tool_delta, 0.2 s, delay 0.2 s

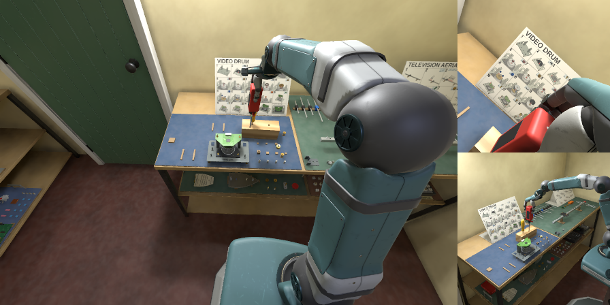R 101 423 602, -7 100 0, -3 0 100, 36, tips 15 18 125, 21 69 125, 4 70 125. Base. Head 10 53. Camera 729, 0 80 60, 100 0 0

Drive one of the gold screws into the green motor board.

R549470505501500490486t502529493i499482495m500490497 B500500500 E499500
